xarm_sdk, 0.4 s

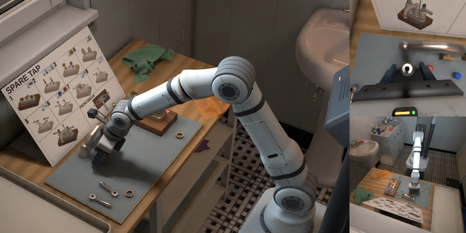R 665 152 34, 43 12 -90, 25 -97 -1, 63. Base. Camera -123 968 1215, 39 -63 -67, -84 -54 1
arm.set_servo_cartesian([664.9, 151.8, 33.9, -179.6, -26.3, 14.2])
arm.set_gripper_position(489)
base.move(0.0, 0.0, 0.0)

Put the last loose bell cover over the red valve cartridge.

arm.set_servo_cartesian([664.6, 151.7, 33.3, -179.6, -26.3, 14.2])
arm.set_gripper_position(242)
